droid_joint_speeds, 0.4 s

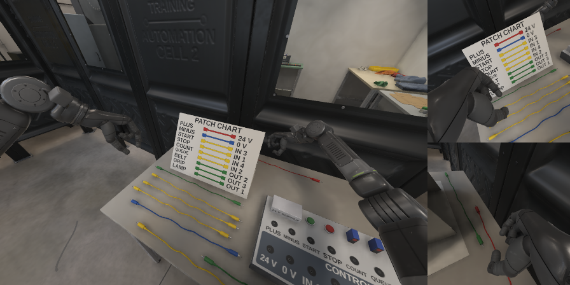R joints 66 40 -46 56 87 -63 -6, 649 -285 918, -7 41 -91, 96 26 4, 18, tips 17 23 106, 17 68 107, 6 44 74, -10 40 66, -21 39 59. L joints 75 63 -42 103 102 -83 14, 449 253 1103, -18 -29 -94, -85 53 0, 12, tips 15 -28 124, 15 -65 125, 6 -44 74, -10 -40 66, -22 -39 60. Torso joints 278. Base. Head 0 34. Camera 107 0 1382, 79 0 -61, 0 -100 0

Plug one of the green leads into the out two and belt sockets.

[0.03, -0.51, 0.02, -0.79, 0.02, 0.14, -0.42, 0.82, 0.000, 0.003, 0.000, 0.000, 0.002, 0.000, 0.000, -0.003, -0.001, 0.000, -0.003, 0.000, 0.002, 0.001, -0.001, 0.00, 0.00, 0.00, 0.01, 0.00, 0.00, 0.00, 0.88, 0.000, 0.000, 0.000, 0.000, 0.000, 0.000, 0.000, 0.000, 0.000, 0.000, 0.000, 0.000, 0.000, 0.000, 0.000, 0.000, 0.000, 0.000, 0.000, 0.00, 0.00]
